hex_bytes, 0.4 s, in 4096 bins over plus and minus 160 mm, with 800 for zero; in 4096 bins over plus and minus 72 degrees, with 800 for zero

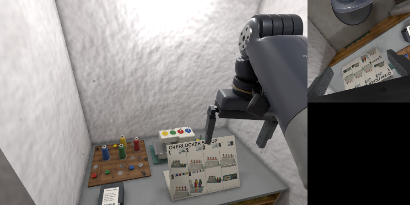R 192 245 277, 0 100 0, -99 0 11, 110. Base. Head 6 28. Camera 856, 0 46 89, 100 0 0

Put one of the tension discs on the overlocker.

7ED7FE804800800800000D3E7F9933800800
